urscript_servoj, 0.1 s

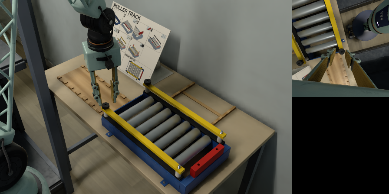R joints -13 15 136 0 28 128, 498 111 166, 1 0 -100, -91 41 -1, 44. Torso joints 55. Camera -42 -694 990, 52 55 -65, 73 -68 0
servoj([-0.2344, 0.2700, 2.3774, -0.0041, 0.4892, 2.2291])
rq_move(192)
set_torso([0.055])

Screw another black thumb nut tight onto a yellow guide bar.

servoj([-0.1933, 0.2907, 2.3142, -0.0067, 0.5334, 1.9755])
